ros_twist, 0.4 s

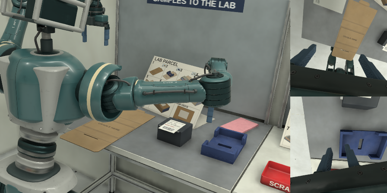R 428 -447 175, -1 0 -100, 97 22 -1, 32. L 477 139 392, 0 0 -100, 0 -100 0, 110. Base. Camera -711 -726 665, 84 42 -34, 46 -88 6

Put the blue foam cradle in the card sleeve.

right_twist: {linear: {x: 0.026, y: -0.107, z: -0.151}, angular: {x: -0.01, y: 0.00, z: -0.57}}
right_gripper: {position: 0.032}
left_twist: {linear: {x: 0.000, y: 0.000, z: 0.000}, angular: {x: 0.00, y: 0.00, z: 0.00}}
left_gripper: {position: 0.110}
cmd_vel: {linear: {x: 0.000, y: 0.000}, angular: {z: 0.000}}
